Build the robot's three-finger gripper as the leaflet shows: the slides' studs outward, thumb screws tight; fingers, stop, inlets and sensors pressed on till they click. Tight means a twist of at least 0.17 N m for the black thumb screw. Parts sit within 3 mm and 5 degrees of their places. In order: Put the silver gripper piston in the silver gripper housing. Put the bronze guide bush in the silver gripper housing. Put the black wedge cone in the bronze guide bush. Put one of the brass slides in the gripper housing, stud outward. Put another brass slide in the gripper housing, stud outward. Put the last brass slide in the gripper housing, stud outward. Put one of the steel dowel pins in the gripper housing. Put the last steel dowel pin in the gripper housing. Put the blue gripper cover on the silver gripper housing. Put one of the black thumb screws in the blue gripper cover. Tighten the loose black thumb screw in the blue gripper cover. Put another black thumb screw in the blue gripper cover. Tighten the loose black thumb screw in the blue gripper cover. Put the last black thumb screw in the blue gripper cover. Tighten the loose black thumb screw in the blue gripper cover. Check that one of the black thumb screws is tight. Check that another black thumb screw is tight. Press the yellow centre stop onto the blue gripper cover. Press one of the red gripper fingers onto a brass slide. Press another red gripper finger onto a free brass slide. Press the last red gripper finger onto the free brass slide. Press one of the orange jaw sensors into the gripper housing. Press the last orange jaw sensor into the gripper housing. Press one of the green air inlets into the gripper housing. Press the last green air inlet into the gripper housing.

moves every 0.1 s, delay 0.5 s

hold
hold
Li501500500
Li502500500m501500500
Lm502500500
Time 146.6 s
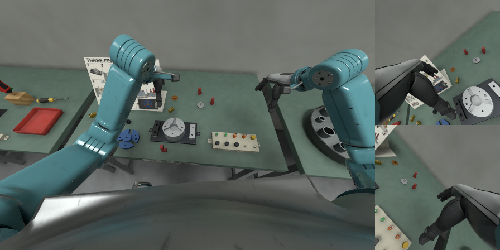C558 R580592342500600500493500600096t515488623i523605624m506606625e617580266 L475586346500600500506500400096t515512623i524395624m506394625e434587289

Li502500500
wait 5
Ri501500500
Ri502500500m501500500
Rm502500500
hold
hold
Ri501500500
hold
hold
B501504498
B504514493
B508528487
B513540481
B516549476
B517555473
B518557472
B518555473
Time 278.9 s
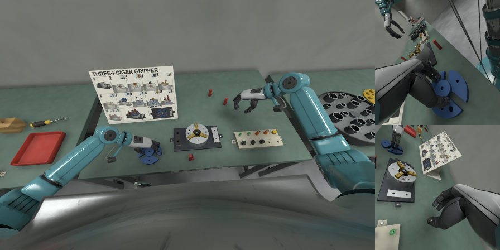C558 R569619351500600500419500559029t515525625i524569626m506569626e607587273 L452654312500600500402500480054t515487624i524419626m506418626e394593249

Li499505500m500501500
Lt500495500i499506500m500498500
Lt500495500
L500502500i500506500
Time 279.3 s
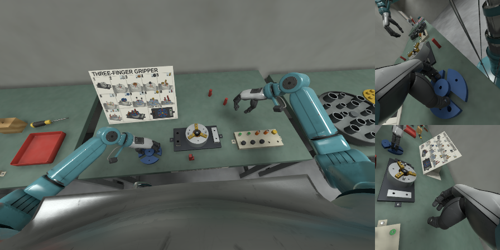C558 R569619351500600500419500559029t515525625i524569626m506569626e607587273 L452656312500600500402501480054t515488624i524419626m506419625e395594249

L500501500t500495500i500503500
Lt500489499i500506499m500506499
L499500499t501477495i499511497m500511497
L500499499t502468491i498516496m500515496
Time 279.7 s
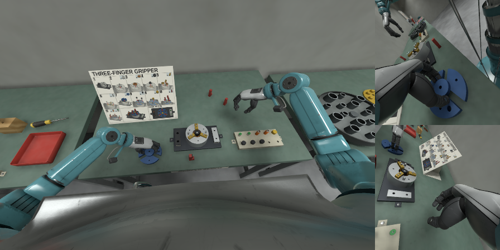C558 R569620351500600500419500559029t515525625i524569626m506569626e607587273 L452656312500600500402500480047t515485625i524424626m506420625e395594249

L500497500i498517496
L500494500t503470491i498520495m500513497
L500492500
L500491500t503473492i497519495m500512497
L500490500t503479495i497515497m500509498
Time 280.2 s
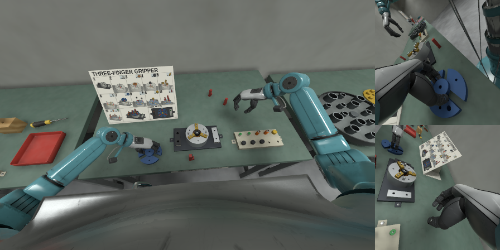C558 R569619351500600500419500559029t515525625i524569626m506569626e607587273 L452656312500600500402500480041t515481624i524426626m506425624e395593249

L500490500t503476494i497517497m499510498
L500493501t504472492i498518496m499511497
Lt504469491i498520495m499513496
L500499500
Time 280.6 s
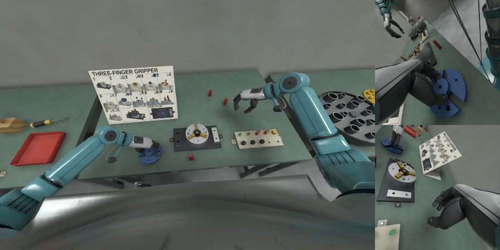C558 R569619351500600500419500559029t515525625i524569626m506569626e607587273 L452653312500600500402500480039t515480624i525426625m506425624e394593249

hold
hold
L507495502
L516490506
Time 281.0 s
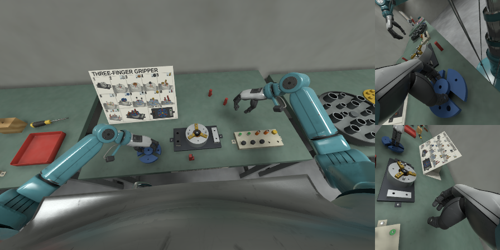C558 R569619351500600500419500559029t515525625i524569626m506569626e607587273 L452650312500600500402500480040t515480624i524426626m506425625e393592249

L527484510
L536479513
L542475515
L544473516500499500500
L545474516
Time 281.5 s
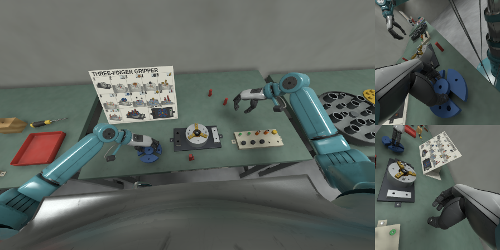C558 R569619351500600500419500559029t515525625i524569626m506569626e607587273 L454649313500600500402500480039t516481624i525427626m505426624e393592250

L546475515
L547477516
L548479517
L550484518
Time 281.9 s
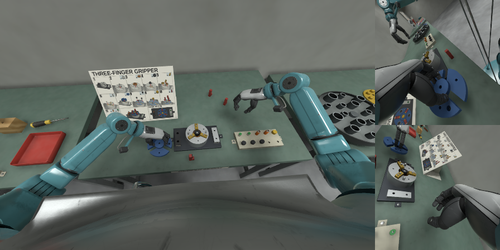C558 R569619351500600500419500559029t515525625i524569626m506569626e607587273 L469640318500600500402500480039t516481624i525427626m505426624e400595258

L550490518501499499500
L548501517
L542510514
L526516509
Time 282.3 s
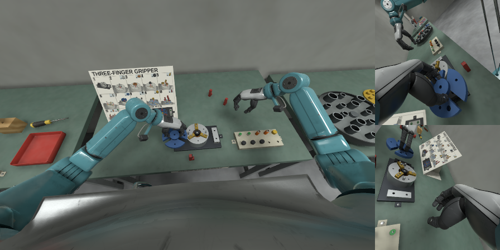C558 R569619351500600500419500559029t515525625i524569626m506569626e607587273 L489630325500600500402500479039t516481624i525427626m505426624e414596271

L511517504
L502513501
L500507499
L500503499
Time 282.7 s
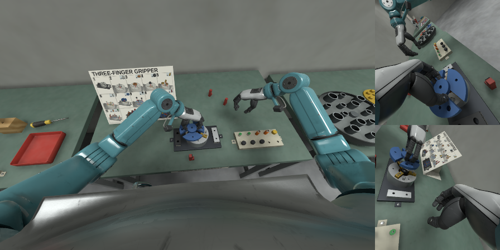C558 R569619351500600500419500559029t515525625i524569626m506569626e607587273 L509628332500600500402500478039t516481624i525427626m505426624e431594281

hold
hold
hold
L501502501
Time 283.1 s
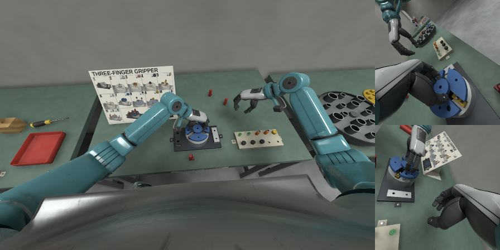C558 R569619351500600500419500559029t515525625i524569626m506569626e607587273 L515634333501600500402501478039t516481624i525427626m505426624e439594282

L501504501499499501500
L501504500
L500503499
L500502498
L500501497
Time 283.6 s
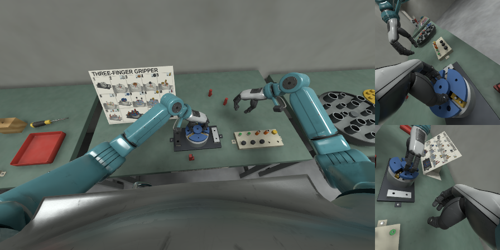C558 R569619351500600500419500559029t515525625i524569626m506569626e607587273 L515635333501600501402501478039t516481624i525427626m505426624e438594282

L499500499
L497500501
L498499503i496520495m501512497
L500500504
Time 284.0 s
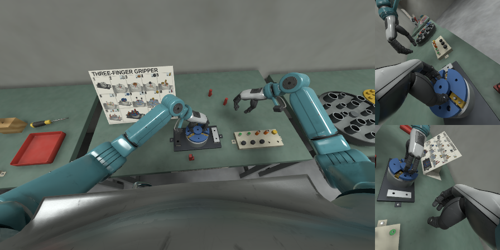C558 R569620351500600500419500559029t515525625i524569626m506569626e607587273 L515637333500600500403500477039t516481624i525427626m505426624e439594282

L502500503
L504500502
L503501499
L502500497
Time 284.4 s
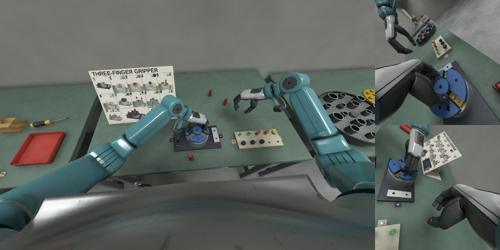C558 R569620351500600500419500559029t515525625i524569626m506569626e607587273 L514637333500600500403500477039t516480624i525427626m505426624e439595282

L500500496
L498501497
L496501499
L496501502
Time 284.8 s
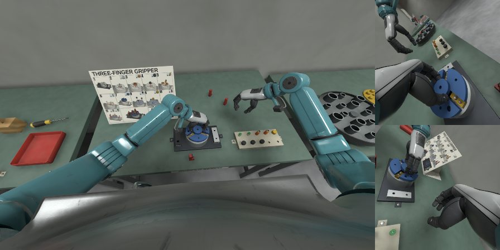C558 R569619351500600500419500559029t515525625i524569626m506569626e607587273 L515637334500600500403500478039t516481625i523427626m506426625e440594282

L498502504
L501501505
L503501503
L504500501
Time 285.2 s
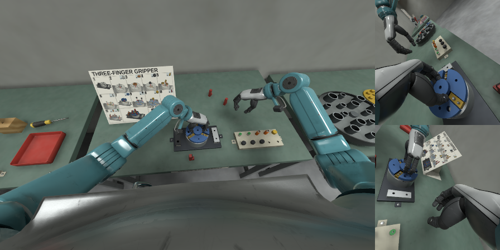C558 R569620351500600500419500559029t515525625i524569626m506569626e607587273 L515637333500600500403500477039t516481624i523427626m506426625e439595282

L503500498
L502500497
L500501498
L498502500
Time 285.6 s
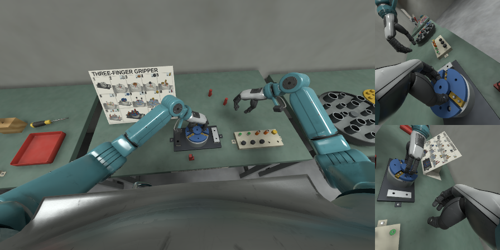C558 R569619351500600500419500559029t515525625i524569626m506569626e607587273 L515638334500600499403500478039t515481624i523427626m506426625e439594282

hold
hold
L500500500
hold
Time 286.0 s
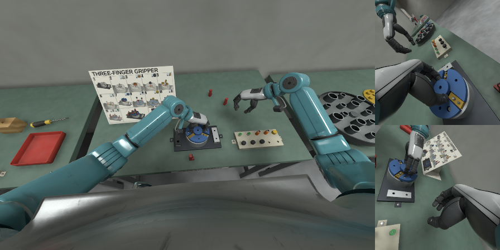C558 R569619351500600500419500559029t515525625i524569626m506569626e607587273 L515638333500600500403500478039t515481625i523427626m506426625e440595282

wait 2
R502503493500499500500t500497500i500502500m500502500 L500501500
R505507483500497500500 L500502500
R509513470500495500500 L500503500
R511518460500494501500 L500503500t502476494i499515496m500509497
R513522453500493501500 Lt500492499i500505499m500503499
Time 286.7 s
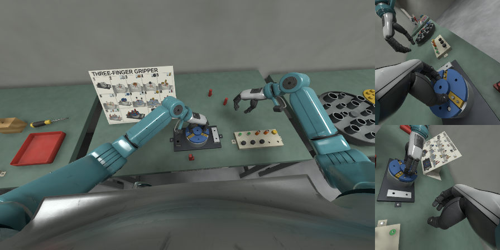C558 R569619351500600500419500559029t515525625i524569626m506569626e607587273 L515639333500600500403500477039t516481625i523427626m506426625e439595281

R514523452500493500500 Lt500501500i500499500m500499500
R512525456500493500500e509498459 Lt500501500i499498500m500499500
R509526463499494500500e503501466 L499499500t500501500i499498500m500498500
R503525480499496500500 L499492500t500501500i499498500m500498500
